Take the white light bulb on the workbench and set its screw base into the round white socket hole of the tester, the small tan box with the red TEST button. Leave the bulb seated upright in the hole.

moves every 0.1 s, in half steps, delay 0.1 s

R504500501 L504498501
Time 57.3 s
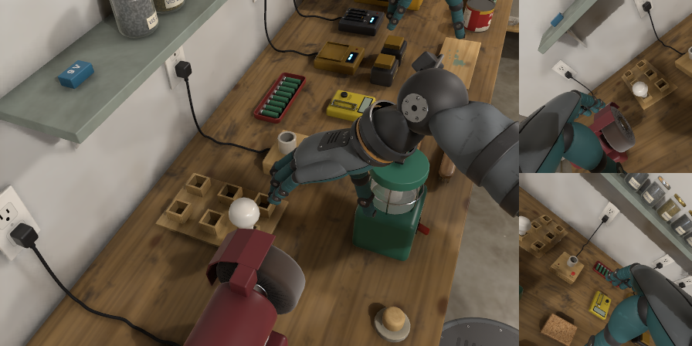C546 R563616441500600500409500542096t515488623i521606624m504606625r487607622l472604602e623593482 L511625353500600500591500458096t515512623i521394624m504394625r487393622l472396602e575591291

L505500497497498500500
L508504491490492499500
L512508484484488500500
L514510475480484499500
L517514465477480502500
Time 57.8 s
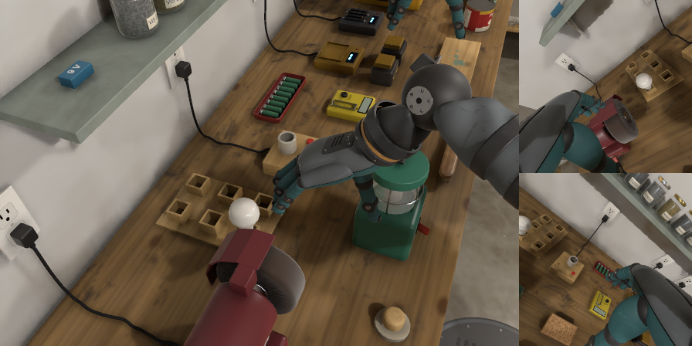C546 R563616441500600500409500542096t515488623i521606624m504606625r487607622l472604602e623593482 L513626350501600492593496464096t515512623i521394624m504394625r487393622l472396602e576589292

L524518454475476505500
L533520438475474507500
L542520425475474510500
L546512426482478511500
L547500437491484508500e517564459
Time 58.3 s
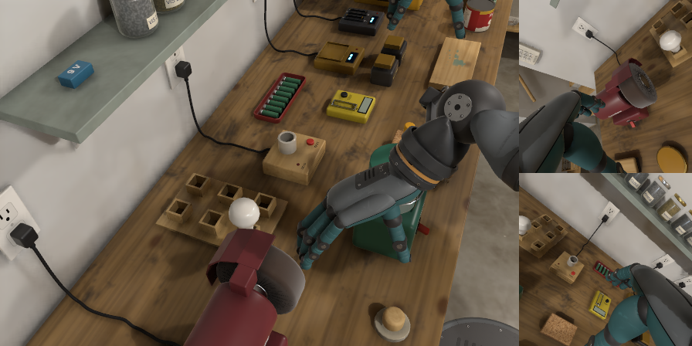C546 R563616441500600500409500542096t515488623i521606624m504606625r487607622l472604602e624593482 L520631333499595470599497488096t515512623i521394624m504394625r487393622l472396602e581590288

L546492444493490505500e507578464
R502500501 L541490456497496503500e504574474
L531488477504504501500e500562484
L525486493507510501500
L524486497507512501500e516518490
